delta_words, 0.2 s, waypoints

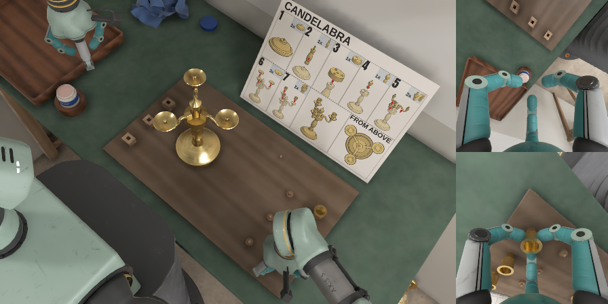R 144 982 237, 0 100 0, -84 0 54, 21, tips 0 -21 131, 16 9 132, -15 8 132. L -289 740 629, 0 100 0, 41 0 -91, 35, tips 0 25 132, 22 -12 132, -22 -12 132. Base. Camera 1011, 3 88 47, 100 -3 0

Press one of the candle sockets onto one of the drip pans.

R up 17 near 1 close 15t500507496i488492492m512494493 L right 0 close 1t500500499i500500499m500500500 B500500500
